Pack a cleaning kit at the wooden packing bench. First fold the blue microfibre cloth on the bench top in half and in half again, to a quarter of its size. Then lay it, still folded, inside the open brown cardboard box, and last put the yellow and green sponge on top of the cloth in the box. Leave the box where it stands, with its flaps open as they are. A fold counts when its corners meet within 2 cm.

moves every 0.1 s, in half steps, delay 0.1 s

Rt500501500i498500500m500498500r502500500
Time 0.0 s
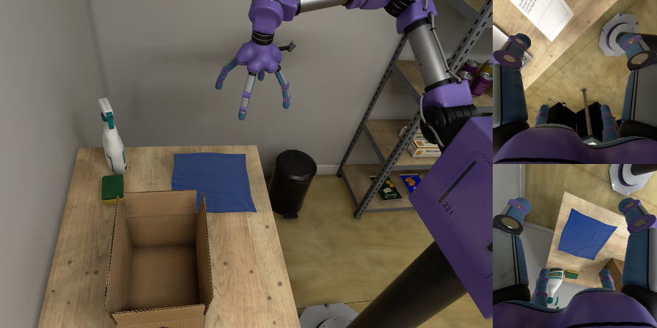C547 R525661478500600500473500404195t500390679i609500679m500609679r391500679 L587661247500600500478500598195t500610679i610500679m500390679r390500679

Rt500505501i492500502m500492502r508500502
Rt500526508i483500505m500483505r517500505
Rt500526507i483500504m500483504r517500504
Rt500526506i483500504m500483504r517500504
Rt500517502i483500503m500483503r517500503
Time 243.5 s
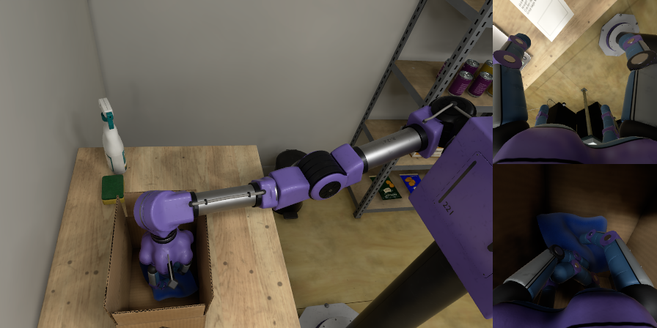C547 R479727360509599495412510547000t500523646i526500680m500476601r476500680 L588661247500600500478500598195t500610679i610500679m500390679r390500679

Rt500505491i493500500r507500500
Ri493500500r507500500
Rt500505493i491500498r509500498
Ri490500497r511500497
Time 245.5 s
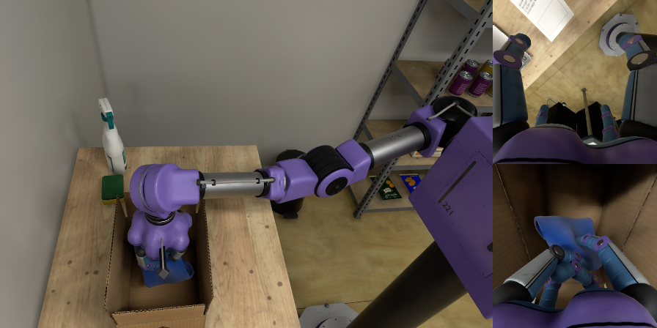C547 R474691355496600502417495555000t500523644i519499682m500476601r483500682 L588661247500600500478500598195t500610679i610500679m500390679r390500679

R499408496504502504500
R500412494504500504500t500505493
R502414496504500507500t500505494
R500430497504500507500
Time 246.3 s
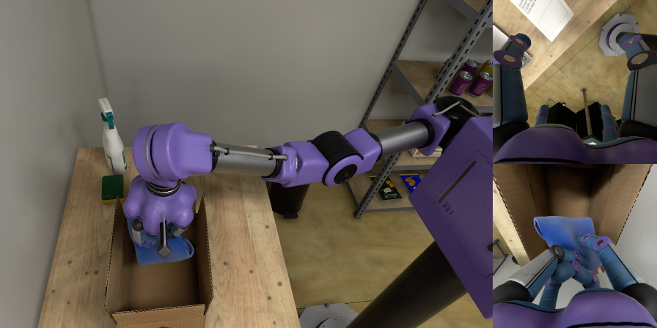C547 R474667354490599506418488555000t500523646i519499682m500476601r483500682 L587661247500600500478500598195t500610679i610500679m500390679r390500679

Rt500505492
hold
Rt500505492
hold
Rt500505493
Rt500505494
Rt500505495
R500474500503500503500t500505495
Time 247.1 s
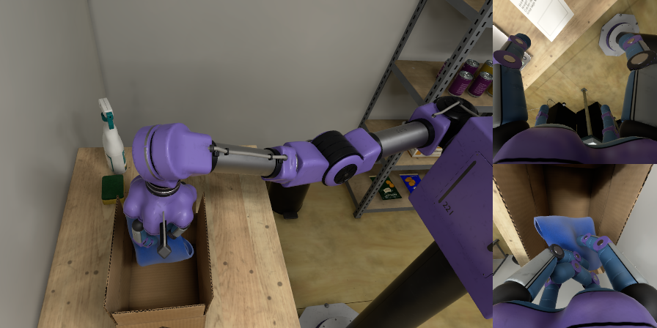C547 R474667354490599506418488555000t500523644i519499682m500475600r483500682 L587661247500600500478500598195t500610679i610500679m500390679r390500679

R500434500504500507500
R501404499505496512500t500505494
R501398501509492513500t500505491
R501408507512486510500t500505492
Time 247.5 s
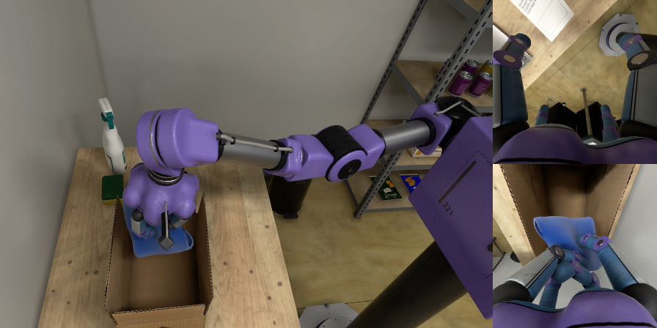C547 R474653354484598509417481553000t500523645i519499682m500476601r483500682 L588661247500600500478500598195t500610679i610500679m500390679r390500679

R501422516515476508500
R499442523520470504500t500505492
R498462527523470501500
R496476528523470498500t500505493
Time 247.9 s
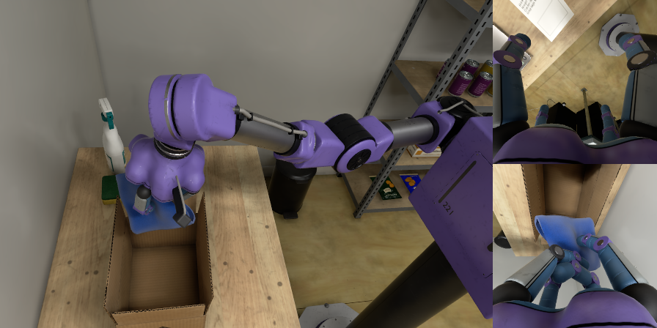C547 R473638358477596518411472535000t500523643i518500682m500475601r482499682 L587661247500600500478500598195t500610679i610500679m500390679r390500679

R496488528523470495500t500505494
R496494531523472495500t500505495i487500494
R496498531524472494500t500505495
R498500530526472492500t500505495
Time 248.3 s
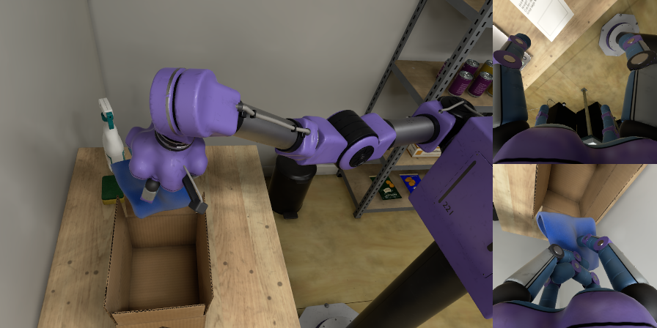C547 R472635366475592529404472507000t500523646i518501682m500475600r482499682 L587661247500600500478500598195t500610679i610500679m500390679r390500679

R498502530527474491500
R496506528526476490500t500505492
R496508528526476490500
R498510530527476488500t500505492
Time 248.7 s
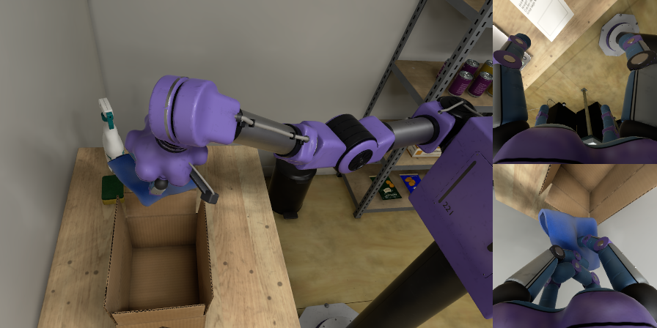C547 R472636372475588540403479486000t500523645i518502682m500476601r482498682 L587661247500600500478500598195t500610679i610500679m500390679r390500679

R499510528527476485500t500505492
R498510527526478484500
R498510527527478485500t500505493
R499508520520484489500t500505494
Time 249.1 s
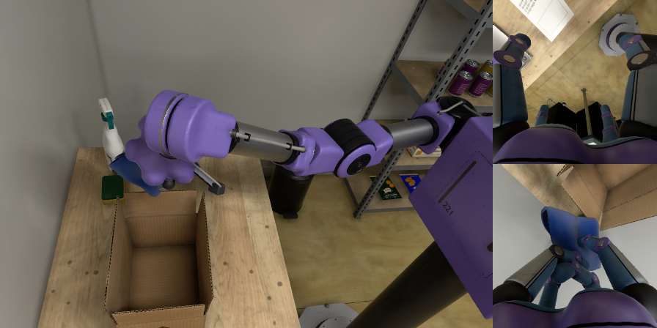C547 R471637378476582552406494467000t500523644i517502682m500475601r482498682 L587661247500600500478500598195t500610679i610500679m500390679r390500679

hold
R501500501503498500500t500505495
Rt500505494
Rt500505491
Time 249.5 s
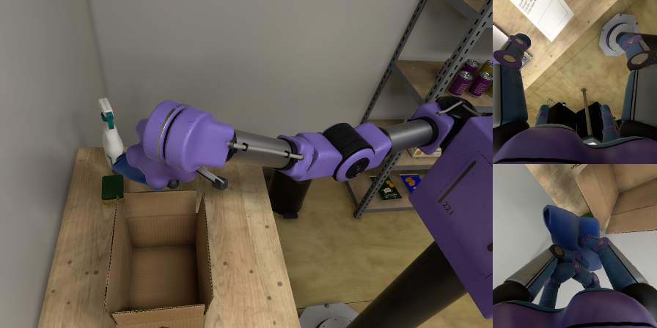C547 R471638380475579556408499461000t500523645i517502682m500476601r482498682 L588661247500600500478500598195t500610679i610500679m500390679r390500679

Rt500505492
Rt500505491
hold
Rt500505493
hold
R499500501503494494500t500505494
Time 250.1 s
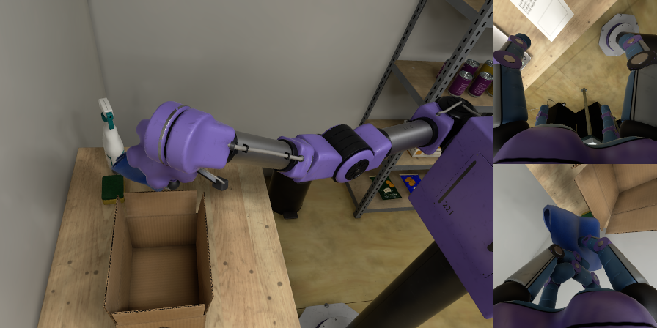C547 R471638380475579556408499461000t500523643i517502682m500475600r482498682 L587661247500600500478500598195t500610679i610500679m500390679r390500679

R497498506509484489500t500505495
R497498508513476485500t500505495
R498500510515472481500t500505495
R497498508515472481500
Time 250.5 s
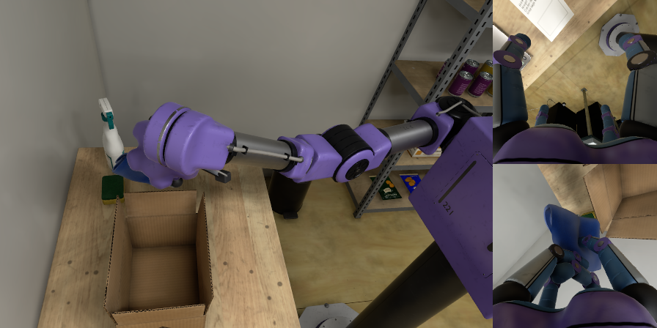C547 R471638382475577558415512448000t500523646i517503682m500476601r482497682 L587661247500600500478500598195t500610679i610500679m500390679r390500679

R497496508515472481500t500505491
R498498507515472481500t500505492
R498498507515472481500t500505492
R497498508516472482500t500505492
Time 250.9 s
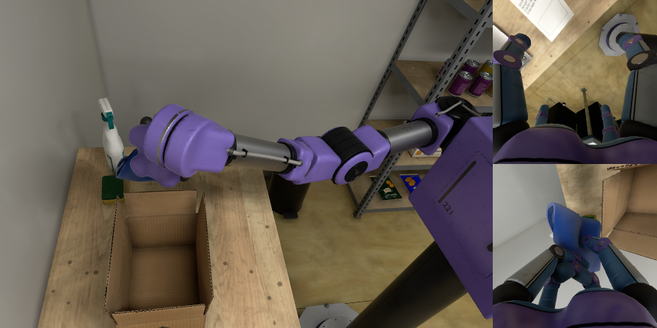C547 R470637384474575561431530434000t500523644i517503681m500476601r482497682 L587661247500600500478500598195t500610679i610500679m500390679r390500679

R497498508518474481500t500505493
R497498508516474479500
R497498508516474479500t500505494
R497498508516474479500t500505494
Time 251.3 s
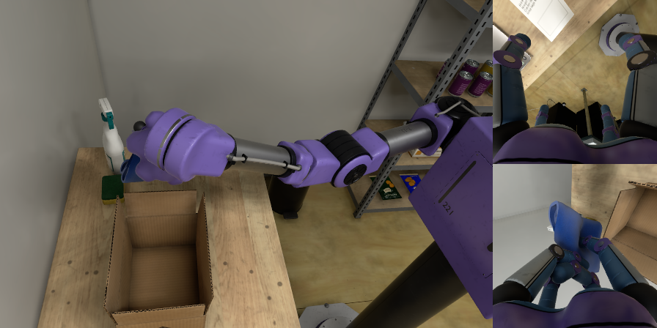C547 R469637386472571565453549426000t500523645i517504681m500475600r482496682 L588661247500600500478500598195t500610679i610500679m500390679r390500679

R497498508516474479500t500505495
R497498508516474479500t500505494
R497500508516476479500t500505491
R498498507513480482500t500505492
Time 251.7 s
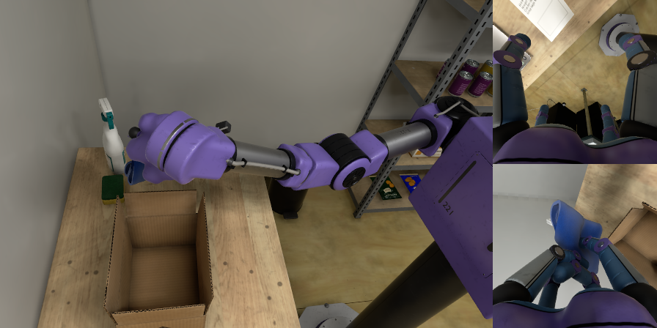C547 R469636387471568567473561426000t500523645i516505681m500476601r482496682 L587661247500600500478500598195t500610679i610500679m500390679r390500679

Rt500505492
Rt500505492
Rt500505493
hold
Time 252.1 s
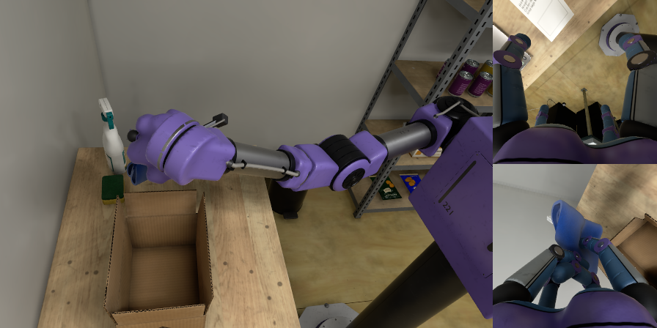C547 R469636388471567568479564427000t500523644i516505681m500475600r482495682 L587661247500600500478500598195t500610679i610500679m500390679r390500679

Rt500505494
Rt500505494
R499500499496500498500t500505495
R497498491483500497500t500505494
R498496489470500495500t500505491
R499496487465502495500t500505492
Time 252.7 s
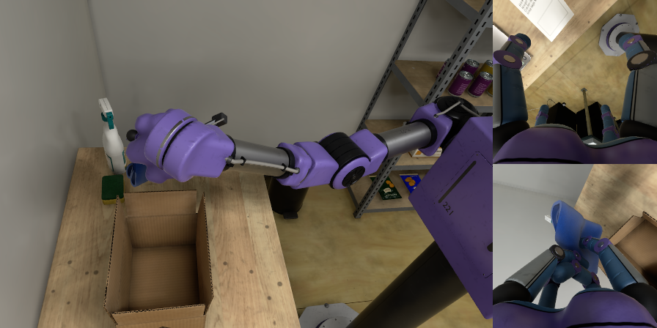C547 R468636386472573562480559422000t500523645i516505681m500476601r482495682 L587661247500600500478500598195t500610679i610500679m500390679r390500679

R499496487462506494500t500505491
R499496484463508496500
R498494486465510497500t500505493
R498494486465512500500
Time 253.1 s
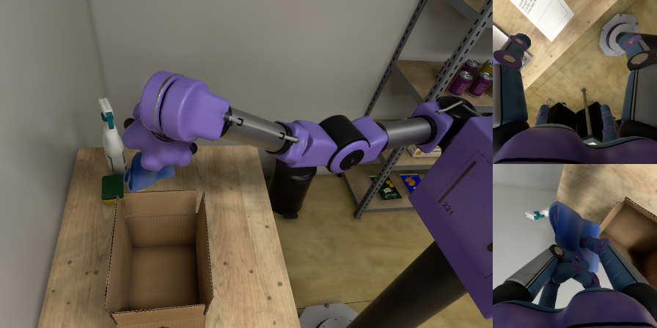C547 R468636383476587542477537410000t500523642i517504682m500475601r482496681 L588661247500600500478500598195t500610679i610500679m500390679r390500679

R498494486465516500500t500505494
R500494486467518500500t500505494
R500494486470520500500t500505495
R500494486472524502500t500505495
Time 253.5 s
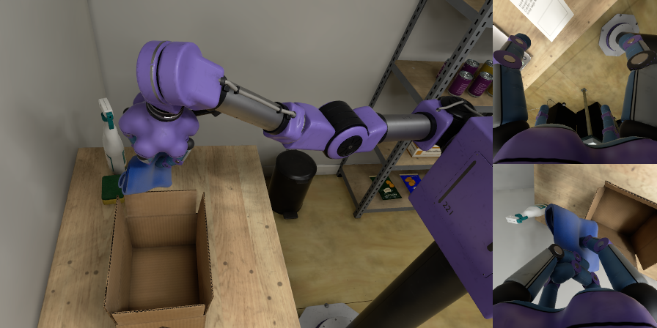C547 R468635379480595523466515407000t500523644i518503682m500475600r482497681 L587661247500600500478500598195t500610679i610500679m500390679r390500679

R500492486473526500500
R500492486476526501500t500505491
R502494485476528501500
R503494483479530501500
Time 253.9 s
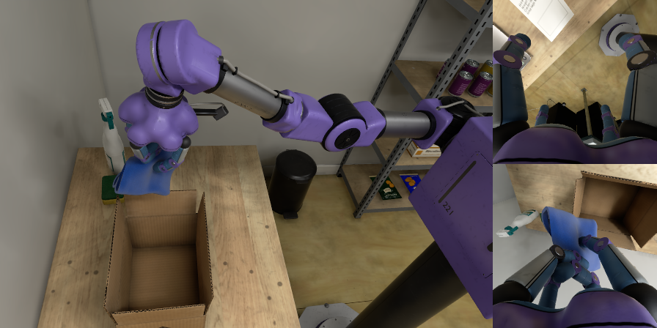C547 R469634375482598509448498414000t500523644i518502682m500476601r482497681 L588661247500600500478500598195t500610679i610500679m500390679r390500679

R503494486480532499500t500505492
R505492485483532499500t500505493
R505492485485532498500t500505494
R503492483486534500500
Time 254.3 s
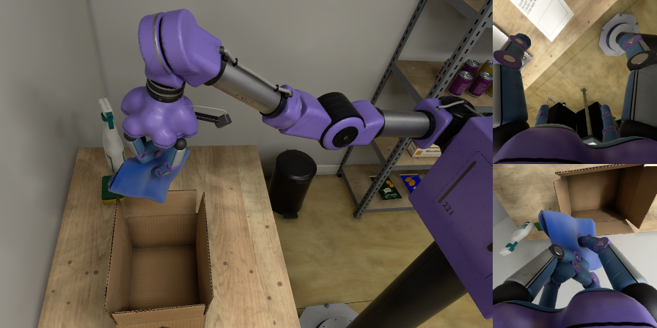C547 R469632372482598500430487430000t500523643i518502682m500475600r482498681 L587661247500600500478500598195t500610679i610500679m500390679r390500679

R505492485487534498500t500505494
R505494485490534498500t500505495
R505496485492536500500t500505495
R506496483492536500500
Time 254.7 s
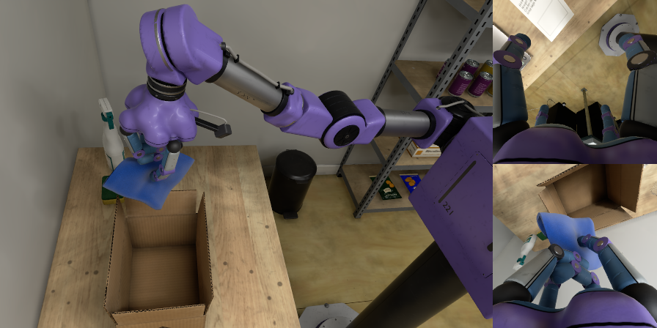C547 R470631368483598496414483452000t500523645i518501682m500475601r482499681 L587661247500600500478500598195t500610679i610500679m500390679r390500679

R506498483493534498500t500505491
R506498483494534500500t500505492
R506500483496536501500
R505504485497536500500t500505492
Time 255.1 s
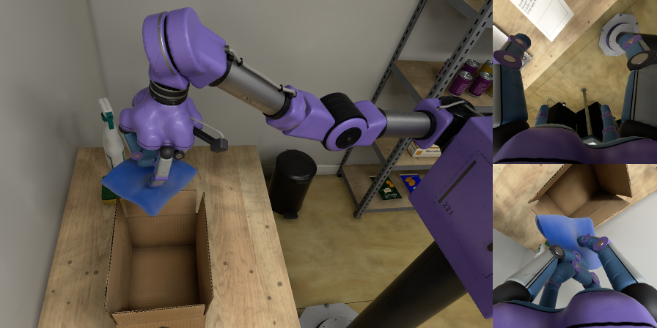C547 R472630364482598496405481477000t500523644i518500682m500476601r482499681 L587661247500600500478500598195t500610679i610500679m500390679r390500679

R505508485496536498500
R506510483497536500500t500505493
R506514483497536500500t500505494
R505520485499536499500t500505494
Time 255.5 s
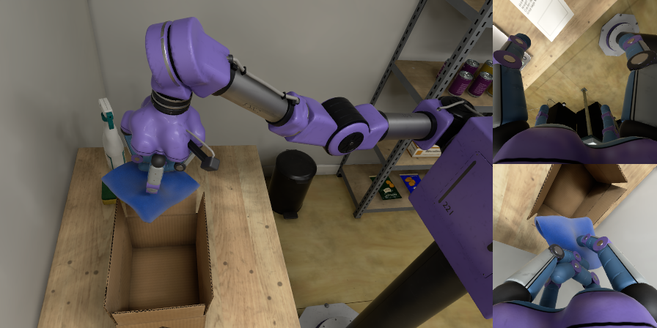C547 R473632361481598499402481503000t500523644i518500682m500475600r482500681 L587661247500600500478500598195t500610679i610500679m500390679r390500679

R503526486499536499500t500505495
R503536483499536499500t500505495
R503550483500536497500
R502572485500534494500t500505491
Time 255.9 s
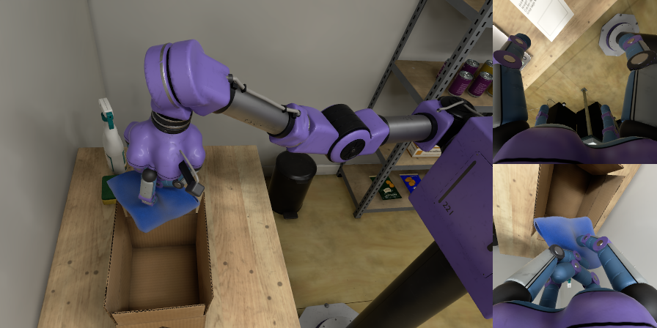C547 R474639358483598503406483530000t500523646i518499682m500476601r482501681 L587661247500600500478500598195t500610679i610500679m500390679r390500679

R500576489500528494500t500505492
R500546494
R501514499500504500500t500505492
hold
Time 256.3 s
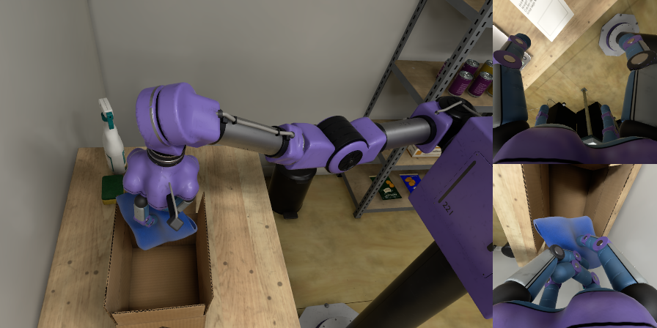C547 R474650356487599506412485545000t500523644i518499682m500476601r482501681 L587661247500600500478500598195t500610679i610500679m500390679r390500679

Rt500505493
Rt500505494
R500500500t500505494
R499526499500506497500t500505495
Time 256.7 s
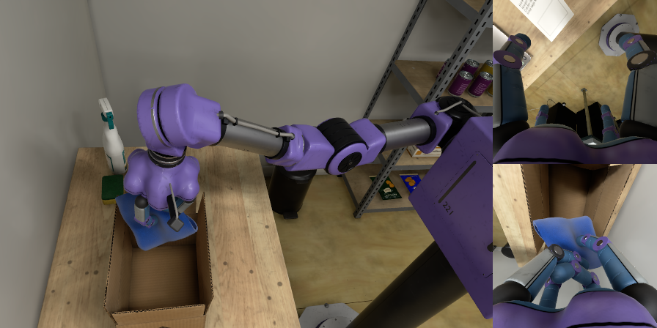C547 R474651356486599506412485545000t500523645i518499682m500475600r482501681 L588661247500600500478500598195t500610679i610500679m500390679r390500679

R499564499499512493500t500505494
R499592499497516491500t500505491
R499598499496516493500t500505491
R500598497495512494500
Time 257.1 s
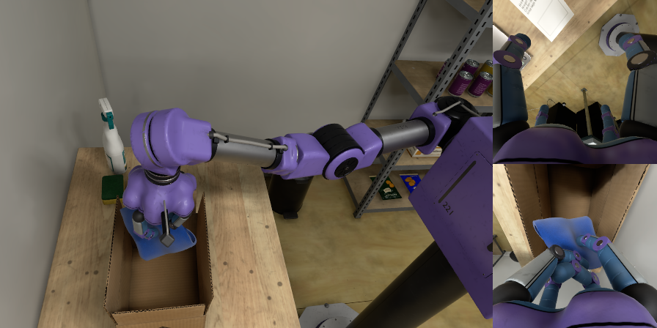C547 R474667356493600505416491554000t500523643i518499682m500476601r482501681 L587661247500600500478500598195t500610679i610500679m500390679r390500679

R499598499496510496500
R499596501496508496500t500505493
R499596501496504496500t500505494
R500592503497502497500
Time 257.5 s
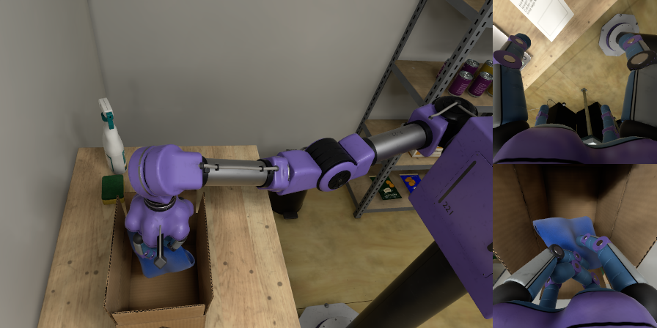C547 R474688356497600503419496559000t500523643i518499682m500475600r482501681 L587661247500600500478500598195t500610679i610500679m500390679r390500679

R500590503497500497500t500505494
R501584504497500497500t500505495
R501578507497500497500t500505494
R504566510t500505491
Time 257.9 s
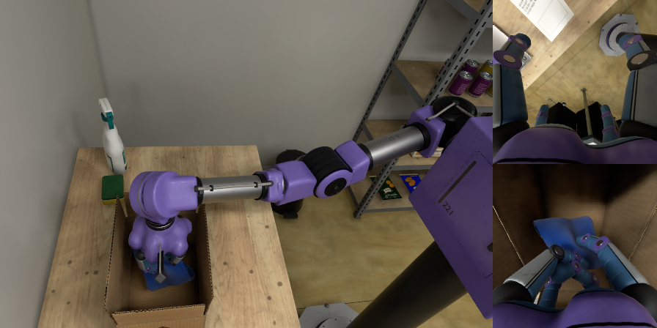C547 R475706357500600501419499559000t500523645i518499682m500476601r482501681 L587661247500600500478500598195t500610679i610500679m500390679r390500679

R507556516497500497500t500505491
R508546520
R509536524497500497500
R509532522t500505493
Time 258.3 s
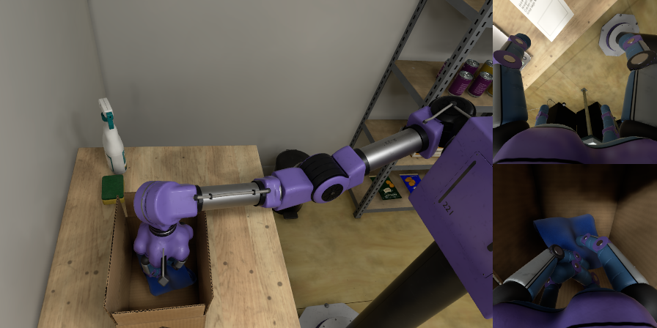C547 R476717360501600499419502559000t500523643i518499682m500475601r482501681 L587661247500600500478500598195t500610679i610500679m500390679r390500679

R507530516499500499500t500505494
R504526499499500499500
R501522480t500505494
R500518470t500505495
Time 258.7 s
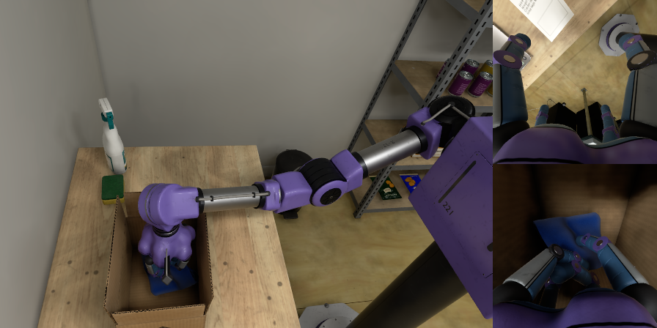C547 R477722361502600498419503559000t500523644i518499682m500475600r482501681 L587661247500600500478500598195t500610679i610500679m500390679r390500679

R498516469501500501500t500505495
R498516472503500503500
R498516472501500504500t500505491
R501512477t500505492
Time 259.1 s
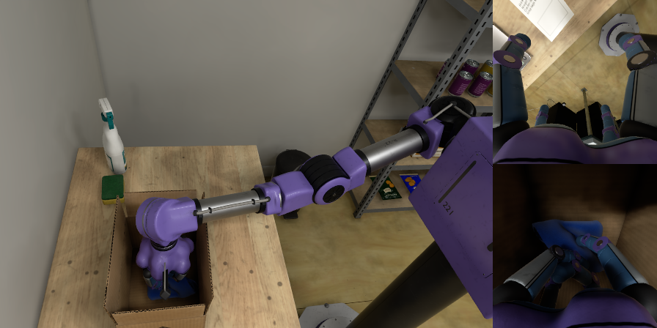C547 R477725355501600500419501559000t500523645i518499682m500476601r483501681 L587661247500600500478500598195t500610679i610500679m500390679r390500679

R500506489500500503500
Rt500505492
hold
Rt500505493
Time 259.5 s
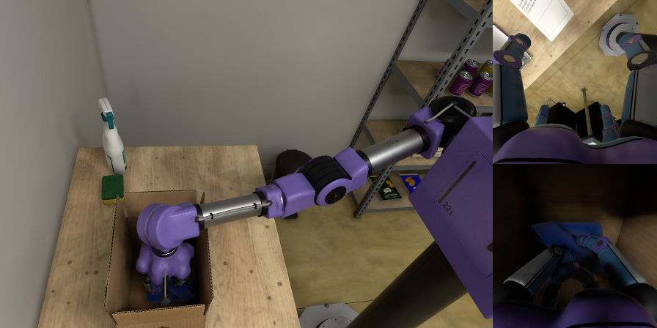C547 R477726353500600500419500559000t500523643i518499682m500475601r483502681 L588661247500600500478500598195t500610679i610500679m500390679r390500679

Rt500505494i507501501r493498501
hold
Rt500505495i507500500r493498500
Rt500505495i507500500r493499500
Ri507500500r493499500
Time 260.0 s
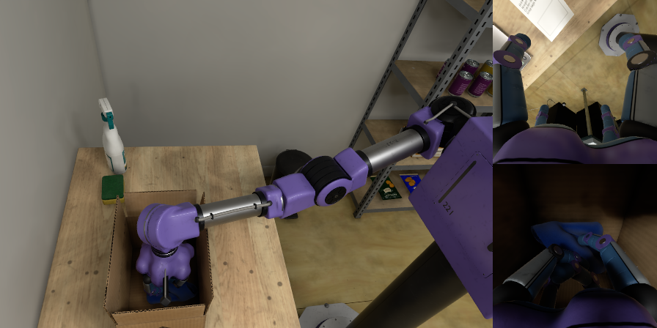C547 R477726353500600500419500559000t500523645i522500682m500475601r476501681 L588661247500600500478500598195t500610679i610500679m500390679r390500679

Rt500505492i507500500r493499500
Ri507500500r493500500
Rt500505491i507500499r493500499
Ri507500499r494500499
